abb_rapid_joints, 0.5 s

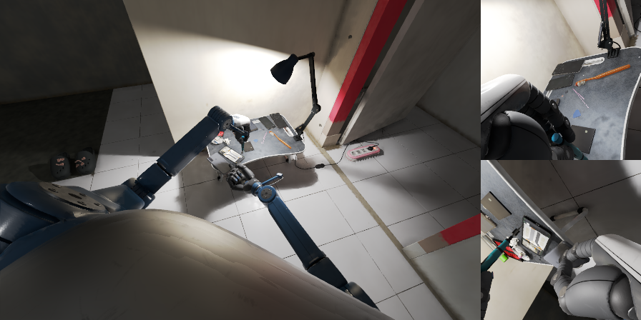R joints 24 -2 -58 67 85 -18 110, 653 373 364, 31 87 37, 13 35 -93, 0, tips 46 111 135, 41 156 173, 7 57 91, -14 54 83, -31 53 78. L joints 19 34 -14 96 27 -64 17, 793 386 391, 10 -2 -100, -100 1 -10, 2, tips 21 -57 176, 34 -79 178, 9 -81 177, -14 -61 79, -32 -60 72. Torso joints 5. Camera 123 39 1114, 57 30 -76, 47 -88 0
T_ROB_R: MoveAbsJ [23.6,-1.9,-57.6,67.1,85.1,-18.3,110.3], vmax, fine, tool0;
T_ROB_R: g_MoveTo 0.0;
T_ROB_R: Set_thumb [46.4,110.8,134.5];
T_ROB_R: Set_index [40.9,156.1,172.8];
T_ROB_R: Set_middle [7.5,57.3,90.5];
T_ROB_R: Set_ring [-14.0,53.6,83.3];
T_ROB_R: Set_little [-31.2,52.8,77.5];
T_ROB_L: MoveAbsJ [18.8,33.7,-14.4,95.8,27.0,-63.5,16.6], vmax, fine, tool0;
T_ROB_L: g_MoveTo 1.7;
T_ROB_L: Set_thumb [20.9,-57.0,175.8];
T_ROB_L: Set_index [34.2,-79.3,177.8];
T_ROB_L: Set_middle [9.0,-80.7,177.4];
T_ROB_L: Set_ring [-14.2,-61.3,79.4];
T_ROB_L: Set_little [-31.5,-59.8,72.3];
Set_torso [4.9];

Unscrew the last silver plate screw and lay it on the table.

T_ROB_R: MoveAbsJ [23.5,-2.0,-57.4,66.9,85.5,-18.3,109.7], vmax, fine, tool0;
T_ROB_R: Set_thumb [46.3,111.7,134.7];
T_ROB_R: Set_index [40.9,156.5,172.3];
T_ROB_R: Set_middle [7.5,57.3,90.4];
T_ROB_R: Set_ring [-14.1,53.7,83.2];
T_ROB_R: Set_little [-30.9,52.9,77.4];
T_ROB_L: MoveAbsJ [27.9,41.3,-21.4,80.8,70.8,-60.4,-34.3], vmax, fine, tool0;
T_ROB_L: g_MoveTo 0.0;
T_ROB_L: Set_thumb [23.1,-69.6,171.0];
T_ROB_L: Set_index [32.4,-72.8,175.6];
T_ROB_L: Set_middle [8.6,-74.2,175.3];
T_ROB_L: Set_ring [-14.4,-61.5,79.1];
T_ROB_L: Set_little [-31.0,-59.9,72.4];
Set_torso [6.0];
